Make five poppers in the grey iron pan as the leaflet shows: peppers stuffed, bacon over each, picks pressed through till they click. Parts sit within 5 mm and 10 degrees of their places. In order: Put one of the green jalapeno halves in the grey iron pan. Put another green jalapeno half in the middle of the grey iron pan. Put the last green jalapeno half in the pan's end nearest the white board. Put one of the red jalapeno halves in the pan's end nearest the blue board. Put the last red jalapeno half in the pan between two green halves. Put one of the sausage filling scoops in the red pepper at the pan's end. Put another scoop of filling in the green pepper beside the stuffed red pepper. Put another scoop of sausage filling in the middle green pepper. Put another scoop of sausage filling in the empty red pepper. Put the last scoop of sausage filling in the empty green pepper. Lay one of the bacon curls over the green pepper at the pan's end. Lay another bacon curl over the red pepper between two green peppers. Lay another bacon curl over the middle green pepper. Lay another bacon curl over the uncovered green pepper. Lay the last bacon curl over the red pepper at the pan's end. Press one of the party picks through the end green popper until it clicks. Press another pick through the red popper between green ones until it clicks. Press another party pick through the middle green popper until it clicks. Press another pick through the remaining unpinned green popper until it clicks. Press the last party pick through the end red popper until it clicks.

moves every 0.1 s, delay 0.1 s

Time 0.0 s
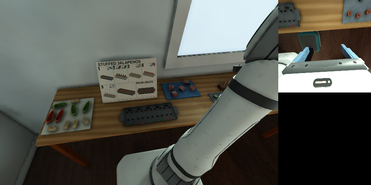C548 R614629345501600500599499516110e554522292 E491548

hold
B501500503
B502500512
B505500525
B507500541
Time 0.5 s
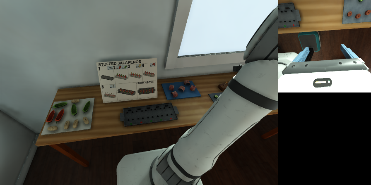C548 R614629345501600500599499516110e554522292 E491548

R499500501 B510500556
R499500502 B511500571
B513501585
R499500501 B514502597
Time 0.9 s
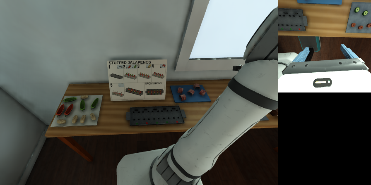C548 R614629345501600500599499516110e554522292 E491548

R499500500 B516502606
B516503613
R499500501500499500500 B516503618
B516503617
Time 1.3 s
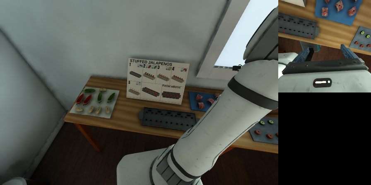C548 R613629345501600500599499517110e554522292 E491548

B517505613
B516505606
B512503597
B510505586
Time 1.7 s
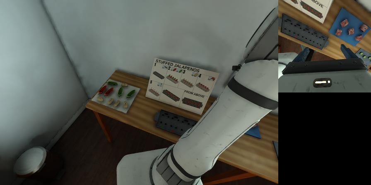C548 R613629346500600500599500517110e553522292 E491548

R500500498 B510509565
B507507552
R504500497 B504507541
R503500497500501500500 B503510523
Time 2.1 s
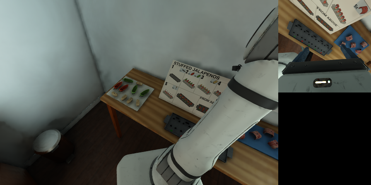C548 R613629345500600500599500517110e553522292 E491548

hold
R501500499
hold
hold
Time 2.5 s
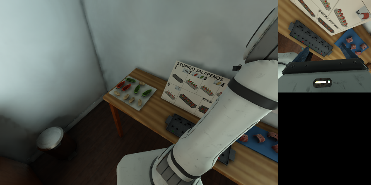C548 R614629345501600500599499516110e553522292 E491548

hold
hold
hold
hold
hold
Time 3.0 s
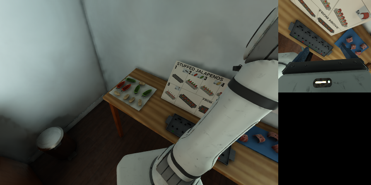C548 R614629345501600500599499516110e554522292 E491548

R495502503500497500460 B500500500
R489505507500493500460
R478510515500487500460
R468514521500481500460
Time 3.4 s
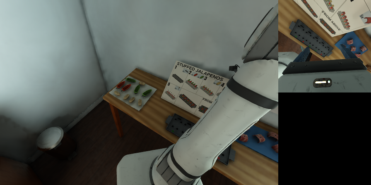C548 R607632349501600500596499530092e553522293 E491548

R458518527500475500460
R452520530500471500460
R450522532500469500468
R449523532500469501500
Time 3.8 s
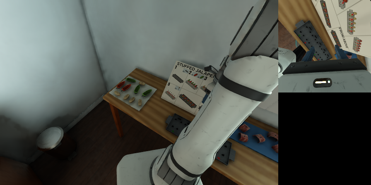C548 R588640361502600500575499566056e549523299 E491548

R449522531500469501500
R449520531501470501500
R448520532501470501500
R447521533501469501500
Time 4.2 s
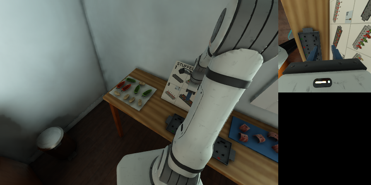C548 R569648373501600500545500589047e545526309 E491548

R448522533500469500500
R448523534500469500500
R449523534501469501500
R449522534501469501500
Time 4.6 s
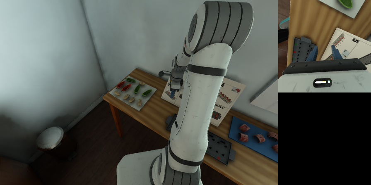C548 R545659388501600500496500600047e538532323 E491548

R448520534501470501500
R447520534500470501500
R450521533500470501500
R454522531501471501500
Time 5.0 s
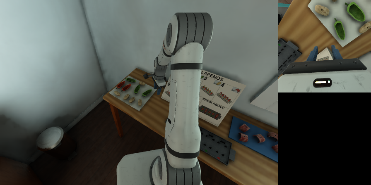C548 R523667402500600500454500589047e529541336 E491548

R463521526501476501500
R472520519501483500500
R484517512500490500500
R492514506
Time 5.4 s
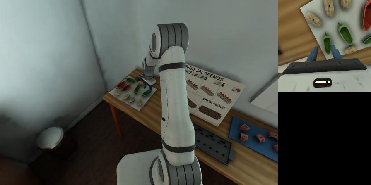C548 R513675408500600500436500577047e522549344 E491548

R498510502501499501500
R500506501
hold
R500500500500500500500
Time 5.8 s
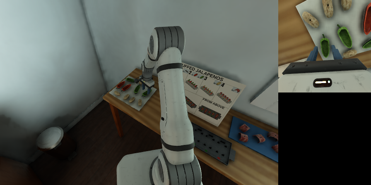C548 R513678409500600501436499577047e521551346 E491548

hold
hold
R502504502
R504508504
R505514505
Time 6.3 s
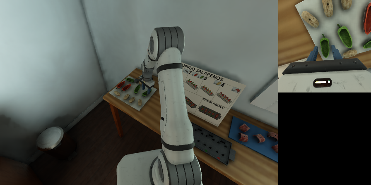C548 R514680410500600501436499577047e522552347 E491548

R503518504
R501517501
R501512500
R501507500
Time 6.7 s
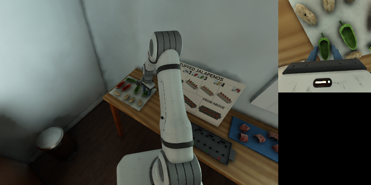C548 R515686411500600501436499577047e522556351 E491548

R500504500
R500502500
hold
hold
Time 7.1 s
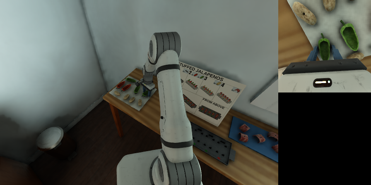C548 R515687411500600501436499577047e522557351 E491548

R500499500500499500484
hold
R500500500500500500500
R500500500
hold
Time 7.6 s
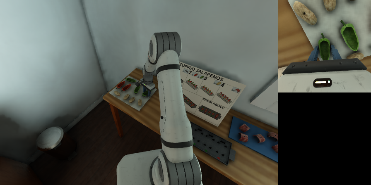C548 R515687411500600501435499576034e522557351 E491548

hold
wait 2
R500493500
R500485499
R502472498500502500500
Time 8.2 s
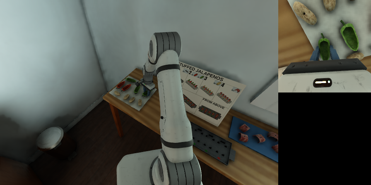C548 R515685411500600501435499576034e522555350 E491548

R506463494500505500500
R518466480499517500500
R531477465499531500500
R541489456500539500500
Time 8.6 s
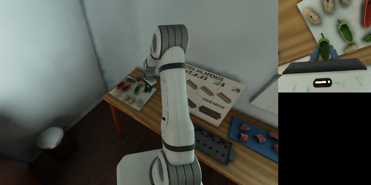C548 R522672403500600501456499590034e527544340 E491548

R544496453500541500500
R546499452499542500500
R546499452499542499500
R546499452499542499500
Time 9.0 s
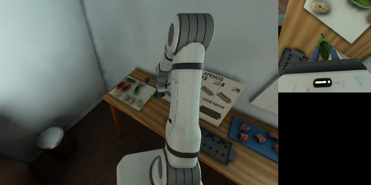C548 R538671386499600501507499600034e536536329 E491548

R546499452499541499500
R546499452500542500500
R545498452500542500500
R544499452499542499500
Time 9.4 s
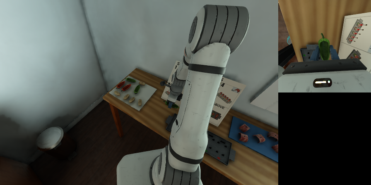C548 R557670366500600501563499578034e546530319 E491548

R544500452499541499500
R545500453499542499500
R546500453499542500500
R547500453499542500500
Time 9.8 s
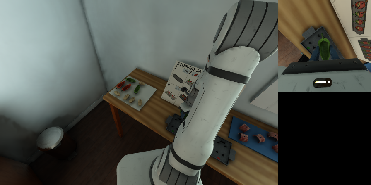C548 R578670344500600500598500521034e555528309 E491548

R547501453499541499500
R544501454499541499500
R541501456499539499500
R534507463499532499500
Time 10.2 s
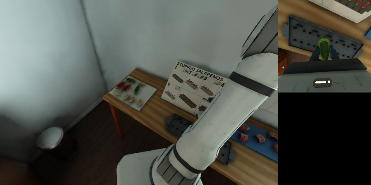C548 R596670325500600500593500463034e565527299 E491548

R526515473500523499500
R516517486500513499500
R508514494499506499500
R503510498
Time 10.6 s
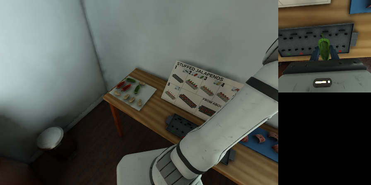C548 R603676317501600499582499442034e573531299 E491548

R500507500500500500500
hold
hold
R500500500
